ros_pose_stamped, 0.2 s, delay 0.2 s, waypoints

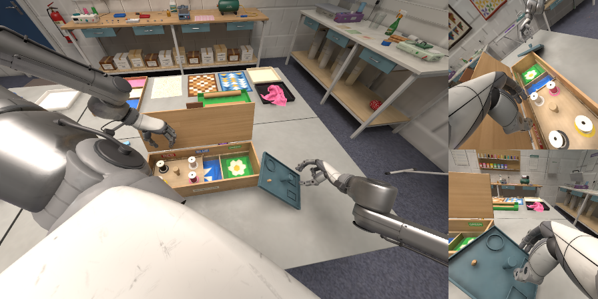R 539 -47 155, -18 51 -84, 90 42 6, 45, tips 14 20 134, 25 81 136, 7 81 135, -11 43 71. L 287 485 232, 0 0 -100, -71 71 0, 42, tips 14 -21 134, 25 -80 135, 7 -80 135, -11 -81 131. Base. Head 36 53. Camera 114 44 722, 49 35 -80, 58 -81 0
right_pose: {position: {x: 0.5394, y: -0.0469, z: 0.1554}, orientation: {x: -0.508, y: -0.815, z: -0.174, w: 0.218}}
right_gripper: {position: 0.0453}
right_thumb: {thumb_x: 0.0136, thumb_y: 0.0199, thumb_z: 0.1340}
right_index: {index_x: 0.0252, index_y: 0.0815, index_z: 0.1356}
right_middle: {middle_x: 0.0068, middle_y: 0.0814, middle_z: 0.1352}
right_ring: {ring_x: -0.0108, ring_y: 0.0433, ring_z: 0.0715}
left_pose: {position: {x: 0.2867, y: 0.4849, z: 0.2323}, orientation: {x: 0.382, y: -0.924, z: -0.002, w: 0.000}}
left_gripper: {position: 0.0425}
left_thumb: {thumb_x: 0.0138, thumb_y: -0.0214, thumb_z: 0.1343}
left_index: {index_x: 0.0245, index_y: -0.0802, index_z: 0.1353}
left_middle: {middle_x: 0.0066, middle_y: -0.0799, middle_z: 0.1351}
left_ring: {ring_x: -0.0112, ring_y: -0.0810, ring_z: 0.1313}
base: {forward: 0.0000, left: 0.0000, turn_left: 0.000}
head: {pan: 0.620, tilt: 0.920}

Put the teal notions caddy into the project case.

right_pose: {position: {x: 0.5327, y: -0.0294, z: 0.1365}, orientation: {x: -0.508, y: -0.815, z: -0.174, w: 0.218}}
right_gripper: {position: 0.0459}
right_thumb: {thumb_x: 0.0136, thumb_y: 0.0198, thumb_z: 0.1348}
right_index: {index_x: 0.0252, index_y: 0.0822, index_z: 0.1357}
right_middle: {middle_x: 0.0068, middle_y: 0.0814, middle_z: 0.1345}
right_ring: {ring_x: -0.0108, ring_y: 0.0433, ring_z: 0.0716}
left_pose: {position: {x: 0.2869, y: 0.4855, z: 0.2321}, orientation: {x: 0.382, y: -0.924, z: -0.002, w: 0.000}}
left_gripper: {position: 0.0432}
left_thumb: {thumb_x: 0.0136, thumb_y: -0.0215, thumb_z: 0.1343}
left_index: {index_x: 0.0255, index_y: -0.0807, index_z: 0.1354}
left_middle: {middle_x: 0.0066, middle_y: -0.0800, middle_z: 0.1351}
left_ring: {ring_x: -0.0112, ring_y: -0.0806, ring_z: 0.1313}
base: {forward: 0.0004, left: -0.0008, turn_left: -0.001}
head: {pan: 0.617, tilt: 0.920}
